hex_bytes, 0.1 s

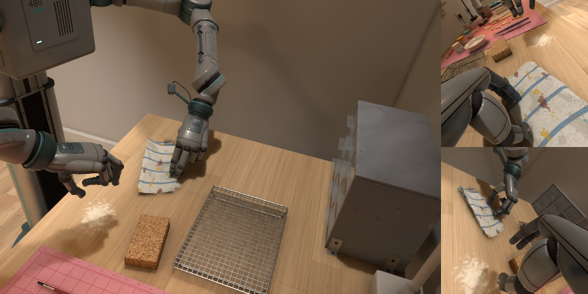R -202 500 513, 15 98 9, 84 -18 51, 50, tips 15 15 122, 24 80 123, 6 81 123, -9 31 78, -18 32 69. L -60 587 700, -24 97 -3, 5 4 100, 41, tips 15 -21 122, 23 -76 122, 6 -77 123, -9 -31 79, -18 -32 70. Camera 603, 5 60 80, 100 -9 0

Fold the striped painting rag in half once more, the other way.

8008008008008008007448008008008008008008008008008008008008008008007F88187FE80E7FD7C68A5800800800800800800800800800800800800800800800
